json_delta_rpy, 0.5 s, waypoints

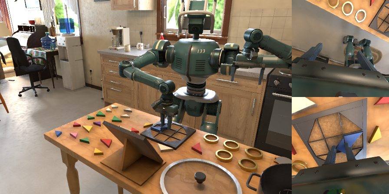R 436 -12 44, 0 0 -100, -18 -98 0, 28. L 255 318 282, 0 0 -100, 0 -100 0, 110. Base. Camera 1368 364 590, -82 -44 -36, -46 89 -1

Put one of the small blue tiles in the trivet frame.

{"right": {"position": {"x": -0.9, "y": 0.1, "z": -5.8}, "rotation": {"roll": 0.0, "pitch": 0.0, "yaw": 0.1}, "grip": 0.23}, "base": {"forward": -0.1, "left": -0.1, "turn_left": 0.0}}
